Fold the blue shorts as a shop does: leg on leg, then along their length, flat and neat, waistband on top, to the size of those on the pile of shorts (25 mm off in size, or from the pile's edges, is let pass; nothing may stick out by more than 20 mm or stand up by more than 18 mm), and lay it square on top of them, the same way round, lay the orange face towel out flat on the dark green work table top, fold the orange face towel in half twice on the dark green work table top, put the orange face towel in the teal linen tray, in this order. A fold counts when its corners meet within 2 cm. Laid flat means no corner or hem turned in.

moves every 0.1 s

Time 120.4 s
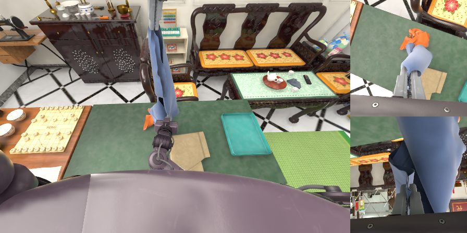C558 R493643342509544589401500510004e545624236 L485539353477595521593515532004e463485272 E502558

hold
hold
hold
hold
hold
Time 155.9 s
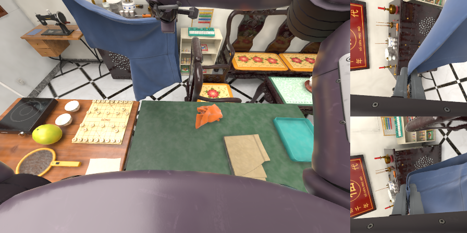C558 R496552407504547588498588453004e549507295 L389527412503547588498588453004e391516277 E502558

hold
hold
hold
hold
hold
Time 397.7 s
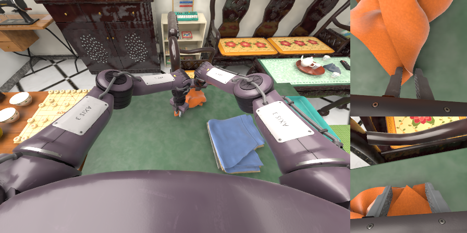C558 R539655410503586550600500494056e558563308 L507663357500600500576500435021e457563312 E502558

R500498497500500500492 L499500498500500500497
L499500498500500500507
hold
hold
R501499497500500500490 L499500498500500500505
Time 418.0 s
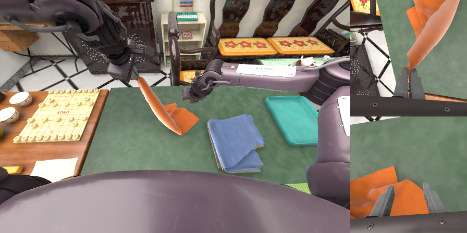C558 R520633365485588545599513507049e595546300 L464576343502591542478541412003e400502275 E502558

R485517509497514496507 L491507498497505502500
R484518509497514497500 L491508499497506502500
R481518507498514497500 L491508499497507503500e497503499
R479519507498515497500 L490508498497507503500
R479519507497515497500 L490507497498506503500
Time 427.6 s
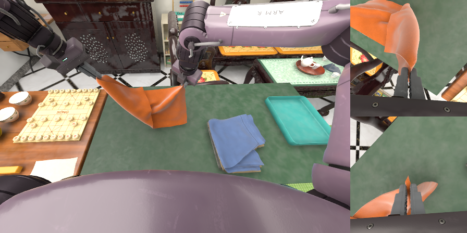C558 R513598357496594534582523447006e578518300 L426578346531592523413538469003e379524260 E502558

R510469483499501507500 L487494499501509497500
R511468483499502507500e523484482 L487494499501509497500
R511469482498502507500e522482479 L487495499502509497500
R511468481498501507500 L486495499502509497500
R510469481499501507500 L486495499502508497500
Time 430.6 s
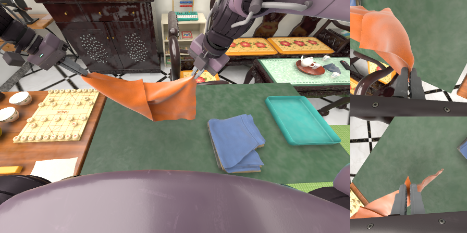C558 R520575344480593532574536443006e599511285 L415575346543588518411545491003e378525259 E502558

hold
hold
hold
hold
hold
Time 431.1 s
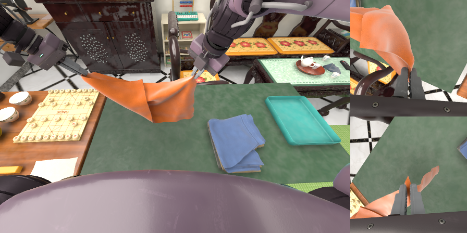C558 R520575344480593532574536443006e599511285 L415575346543588518411545491003e378525259 E502558

hold
hold
hold
hold
hold
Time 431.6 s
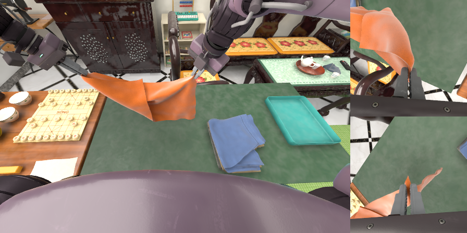C558 R520575344480593532574536443006e599511285 L415575346543588518411545491003e378525259 E502558

hold
hold
hold
hold
hold
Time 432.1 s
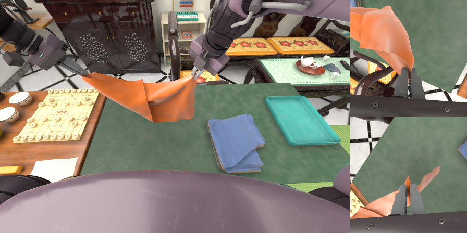C558 R520575344480593532574536443006e599511285 L415575346543588518411545491003e378525259 E502558

hold
hold
hold
hold
hold
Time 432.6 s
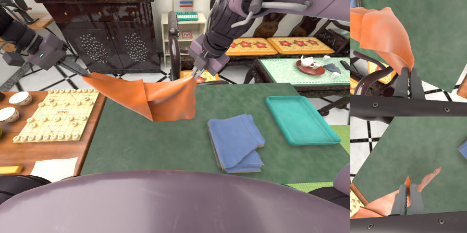C558 R520575344480593532574536443006e599511285 L415575346543588518411545491003e378525259 E502558

hold
hold
hold
R503499498500500501500 L500498499
R505499498500500502500 L500498499500501499500
R508498497499500503500 L500498499
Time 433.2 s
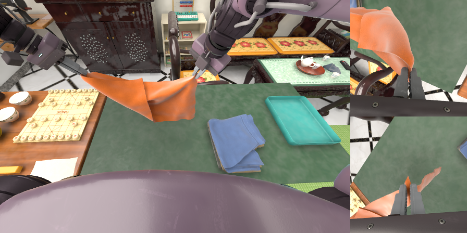C558 R521575344479592532574537443006e601512284 L415574346544588518412546491003e378525259 E502558

R510498496499500503500 L500497499501502499500
R511498497500500503500 L499497498501502499500
R510498497500499503500 L499497498500502498500
R508498497499499503500 L500497498
R506497501500500502500 L500496503
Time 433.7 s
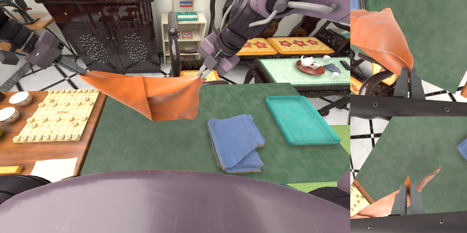C558 R526574343473592530572540443006e607515281 L414574346547587517413548494003e378525260 E502558

R505491520503501500500e494495503 L501492521503500501500
R504486536506501499500 L503488536505499502500
R502490528505501499500 L503491527504499502500
L502496509
R501498498
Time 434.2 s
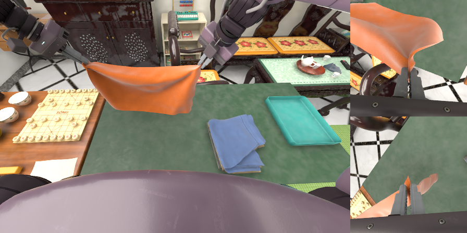C558 R527570353475590535572542445006e603513282 L414570357545587521412547495003e383520266 E502558

hold
hold
L501500500
R501501501
R501501501
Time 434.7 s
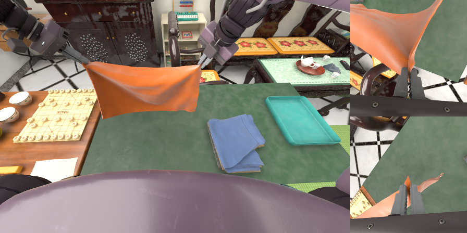C558 R527570354475590536572542445006e603513283 L414570357545587522412547496003e383520266 E502558

hold
hold
hold
hold
hold
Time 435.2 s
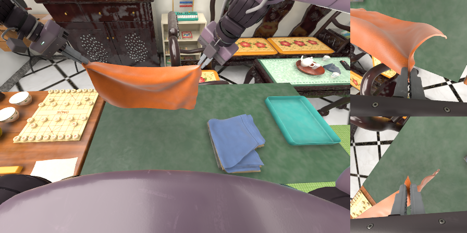C558 R527570354475590536572542445006e603513283 L414570357545587522412547496003e383520266 E502558

hold
hold
hold
hold
hold
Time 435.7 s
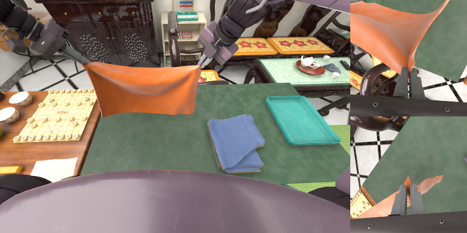C558 R527570354475590536572542445006e603513283 L414570357545587522412547496003e383520266 E502558

hold
hold
hold
hold
hold
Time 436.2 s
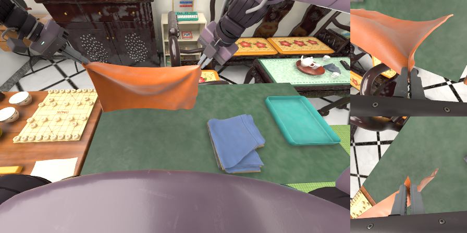C558 R527570354475590536572542445006e603513283 L414570357545587522412547496003e383520266 E502558

hold
hold
hold
hold
hold
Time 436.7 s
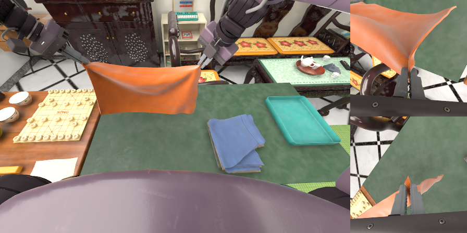C558 R527570354475590536572542445006e603513283 L414570357545587522412547496003e383520266 E502558

hold
hold
hold
hold
hold
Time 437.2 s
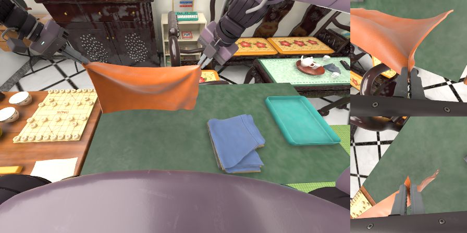C558 R527570354475590536572542445006e603513283 L414570357545587522412547496003e383520266 E502558

hold
hold
hold
hold
hold
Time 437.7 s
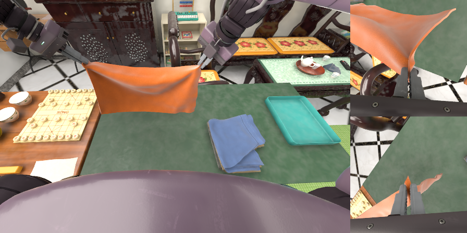C558 R527570354475590536572542445006e603513283 L414570357545587522412547496003e383520266 E502558

hold
hold
hold
hold
hold
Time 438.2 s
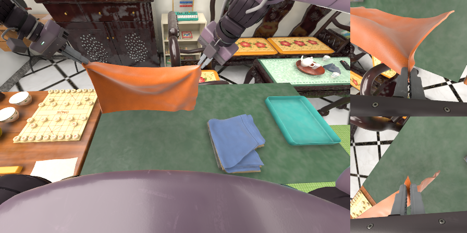C558 R527570354475590536572542445006e603513283 L414570357545587522412547496003e383520266 E502558

hold
hold
hold
hold
hold
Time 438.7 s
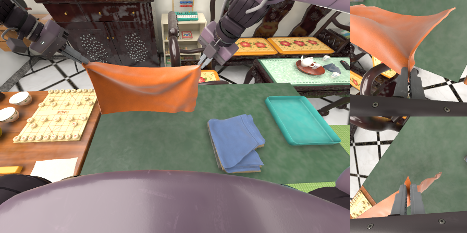C558 R527570354475590536572542445006e603513283 L414570357545587522412547496003e383520266 E502558

hold
hold
hold
hold
hold
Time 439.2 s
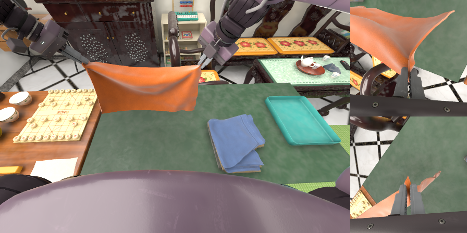C558 R527570354475590536572542445006e603513283 L414570357545587522412547496003e383520266 E502558

hold
hold
hold
hold
hold
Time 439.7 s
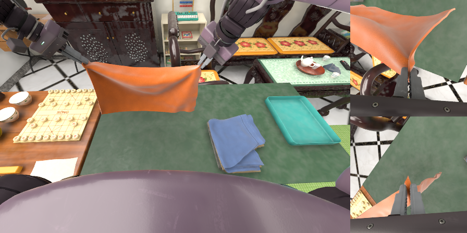C558 R527570354475590536572542445006e603513283 L414570357545587522412547496003e383520266 E502558

hold
hold
hold
hold
hold
B498501500
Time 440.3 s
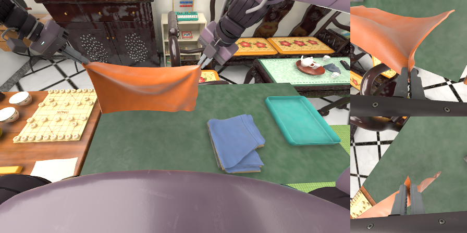C558 R527570354475590536572542445006e603513283 L414570357545587522412547496003e383520266 E502558

B491506500
B480513500
B468520500
L497497493501500499500 B459526500
L497498494 B453530501
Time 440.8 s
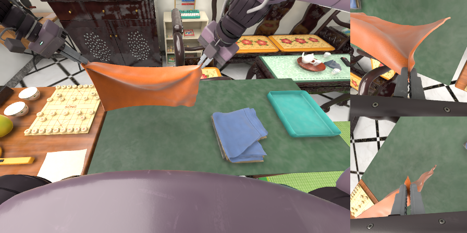C558 R527570353474590536572543445006e605513284 L414570356545587522412547496003e383520267 E502558

B449532501
B449532500
B453530499
B459526500
B467521500
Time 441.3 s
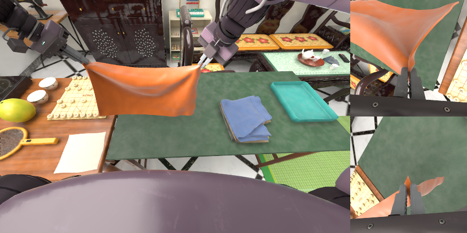C558 R527570354475590536572542445006e605513285 L415570358545586522412547496003e385520269 E502558

B477514500
B489507500
hold
hold
hold
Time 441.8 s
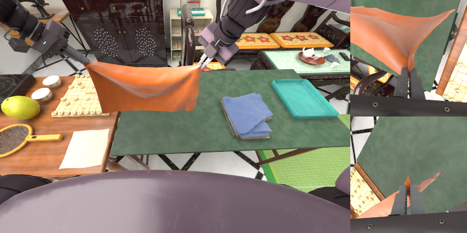C558 R527571354474590535572542445006e603513282 L415570358545587521412547495003e382520266 E502558

hold
hold
hold
hold
hold
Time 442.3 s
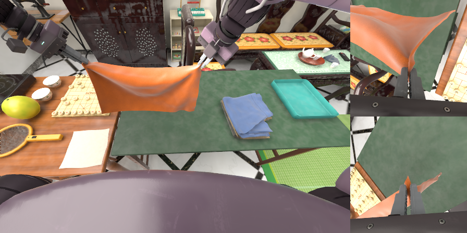C558 R527570354475590536572542445006e603513283 L414570357545587522412547496003e383520266 E502558

hold
hold
hold
hold
hold
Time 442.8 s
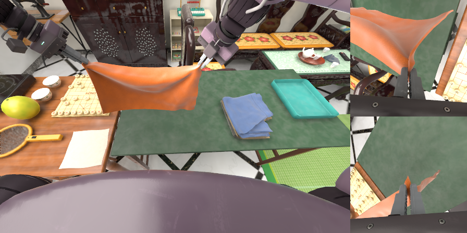C558 R527570354475590536572542445006e603513283 L414570357545587522412547496003e382520266 E502558

hold
hold
hold
hold
hold
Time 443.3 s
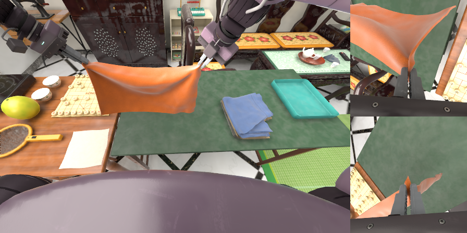C558 R527570354475590536572542445006e603513283 L414570357545587522412547496003e382520266 E502558

hold
hold
hold
hold
hold
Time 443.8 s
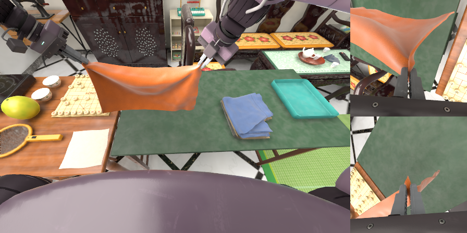C558 R527570354475590536572542445006e603513283 L414570357545587522412547496003e382520266 E502558

hold
hold
hold
hold
hold
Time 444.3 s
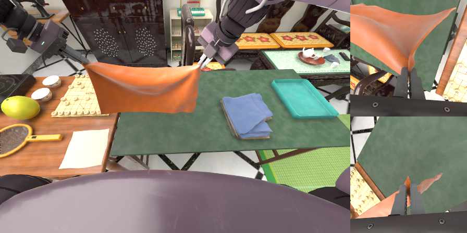C558 R527570354475590536572542445006e603513283 L414570357545587522412547496003e382520266 E502558

hold
hold
hold
hold
hold
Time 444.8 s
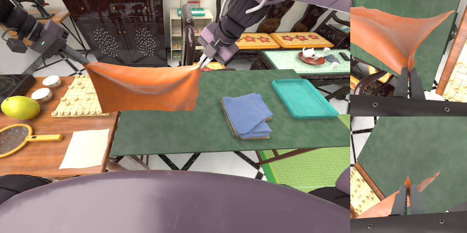C558 R527570354475590536572542445006e603513283 L414570357545587522412547496003e382520266 E502558

hold
hold
hold
hold
hold
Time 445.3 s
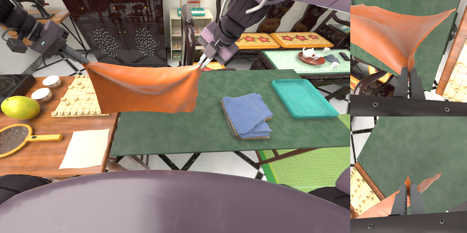C558 R527570354475590536572542445006e603513283 L414570357545587522412547496003e382520266 E502558

hold
hold
hold
hold
hold
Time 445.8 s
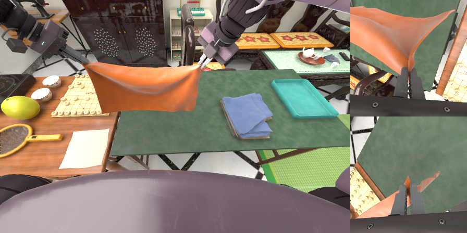C558 R527570354475590536572542445006e603513283 L414570357545587522412547496003e382520266 E502558

hold
hold
hold
hold
hold
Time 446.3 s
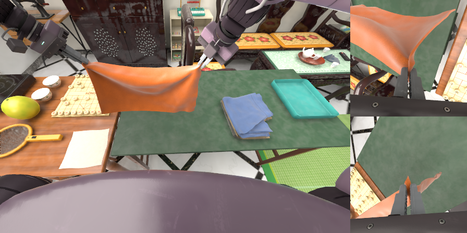C558 R527570354475590536572542445006e603513283 L414570357545587522412547496003e382520266 E502558

hold
hold
hold
hold
hold
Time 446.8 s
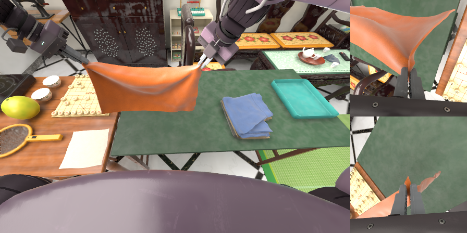C558 R527570354475590536572542445006e603513283 L414570357545587522412547496003e382520266 E502558

hold
hold
R504501495 L504501494
R507502491499500501500 L507502489499501500500
R511504486497500502500 L510504483498501499500
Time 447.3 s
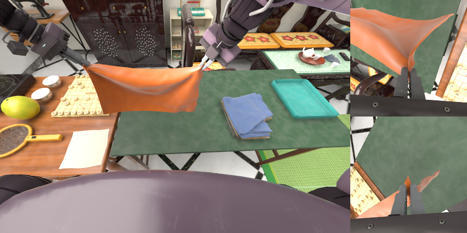C558 R529571351474590535572542444006e605514282 L416571354545587520412547496003e381521265 E502558

R513506484497499502500 L514505479498502499500
R514506484497499502500 L515506478498502499500
R514505484496500503500 L514506478497501499500
R514506484496500503500 L513507478497501499500
R514507484497499502500 L512506478497502499500
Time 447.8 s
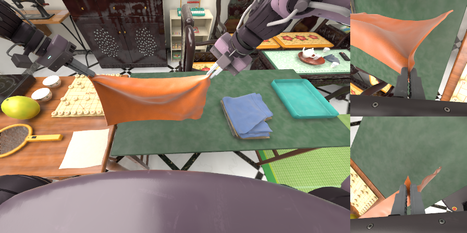C558 R535574344470591529570542442006e613519276 L422575344547587516413548495003e377527260 E502558

R514507483497499502500 L512506477497502499500
R514507483496500502500 L513506477497502499500
R513507484496500502500 L513506479498502499500
R512507485497500502500 L512507481498502500500
R511507485497500502500 L511508483497501500500
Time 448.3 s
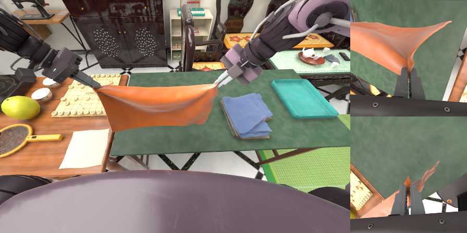C558 R542579336467591523569541440006e620524270 L429579333549587510413549496003e374533256 E502558

R511507486497499502500 L510508484497501499500
R510508488497499501500 L509508486498501499500
R509509489498500501500 L509508487498501500500
R508510489498500501500 L509509488498501500500
R508510489497499501500 L508509488498501500500
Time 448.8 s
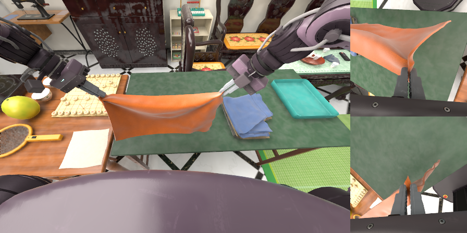C558 R547584329464592518569539439006e624529265 L434585326549587505413549495003e373537254 E502558

R508510489497499501500 L507509488498501500500
R508510489498500501500 L507509489498500499500
R508509490498500501500 L507509490498500499500
R508509491498500501500e504504492 L507509490498501500500
R507510493498500501500 L506510493
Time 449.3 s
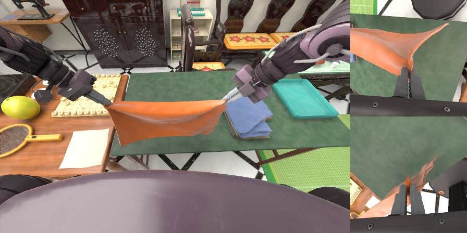C558 R551589325462592514569538438006e627532260 L437589321550587502413550494003e372540253 E502558

R506510496498499501500 L505510496499501500500
R504510500499500500500 L503510500
R502510504500501499500 L502511504500500500500
R501511506501500498500 L501512507501499500500
R500511508 L500511509
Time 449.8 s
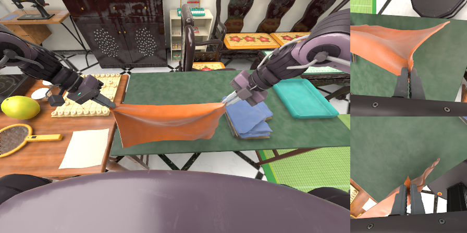C558 R552596326463592513570536438006e627534261 L439596323550587501413550493003e372540254 E502558

R500510510501500499500 L500511510501500500500
R500511512501501498500 L500511510502500500500
R499512512501501498500 L500512511e502501509
R499513512501501497500 L500512512
R499513514501501496500 L499512514501500500500
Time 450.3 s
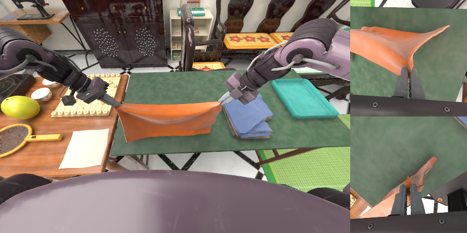C558 R552603334468593514571534438006e624533267 L439603330550587502413550494003e374539258 E502558

R500514515501500496500 L499512515502500500500
R500514515501500496500e490495517 L499513515502499500500e503502513
R500515516501501496500 L500514515502499500500
R500515516501501496500 L500515515502500500500
R500514516501500496500 L499514516502500500500
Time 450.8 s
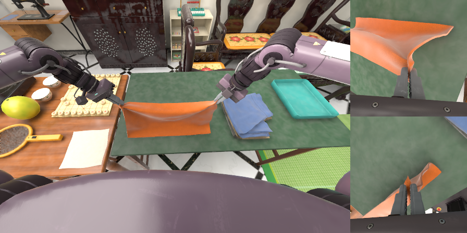C558 R552612343475595516573529438006e619532276 L438612339550587505413550495003e376539265 E502558

R500513515501500496500 L499513516502499500500
R500514515501501496500 L499514516
R500514515502501496500 L500514515502500500500
R500514515502501495500 L500514515
R500514515501500495500 L500513515502500501500
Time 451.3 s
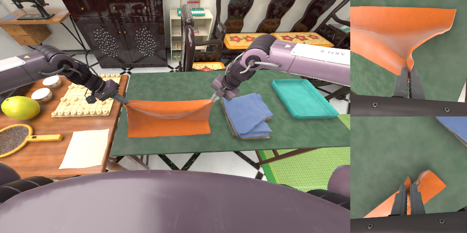C558 R551620352483597518574525438006e612533284 L438620348549587507413550496003e379539272 E502558

R499514516501500496500 L500512516
R500514516501501496500 L500513516502499500500
R500514516501501496500e481501517 L500513516
R500514515501500496500 L499513515
R500513514501500496500 L500513515502500501500
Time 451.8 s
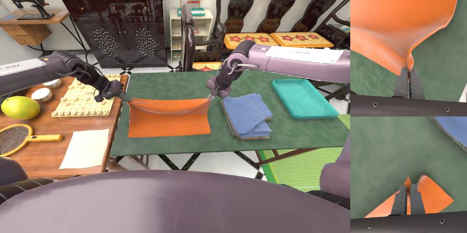C558 R551628361490598519576520438006e603534293 L438628357549587510413550496003e383540280 E502558

R500511512501501496500 L500511512
R500507508 L501506509
R501503503 L501502504
R501501500500500499500
hold
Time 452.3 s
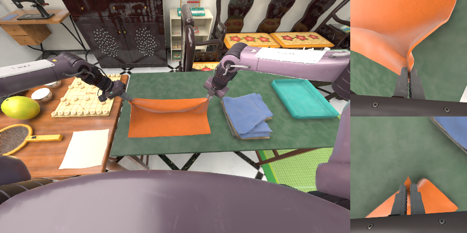C558 R551631364493598520576518437006e599536296 L438631361548587511413549497003e386541283 E502558

L500499498
hold
hold
R501499498 L500499499
L499499499
R501498498
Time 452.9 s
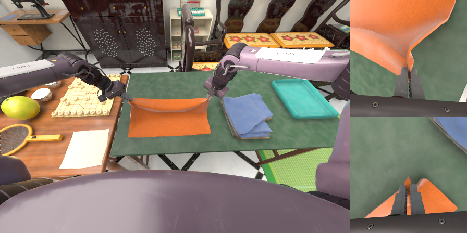C558 R551631364494598520576517437006e599536296 L437631361548587511413549497003e386541283 E502558

hold
hold
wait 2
R501500497 L501499497 B501500500
R501500495 L502499496 B503501500
R502499494 L502499495 B505501500
